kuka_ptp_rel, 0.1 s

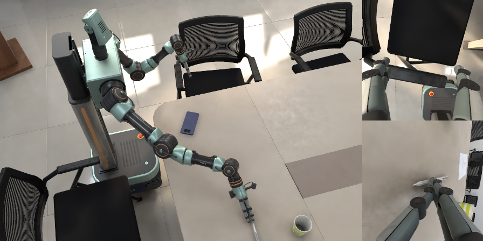R joints 46 44 38 -7 -61 63, 549 -819 12, 15 -72 -68, -2 -69 72, 0, tips 0 23 143, 12 23 157, -12 23 157. L joints 21 0 107 0 -113 90, 542 236 -29, 26 0 -97, 0 -100 0, 126, tips 0 75 145, 12 -74 147, -12 -74 147. Torso joints 518. Camera 170 -1320 1477, 12 60 -79, 97 -25 -4

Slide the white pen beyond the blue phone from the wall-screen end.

R: PTP_REL {A1 0.20, A2 -0.07, A3 -0.67, A4 -0.15, A5 0.49, A6 0.03}
L: PTP_REL {A1 0.04, A2 -0.14, A3 -0.05, A4 -0.19, A5 -0.01, A6 -0.07}
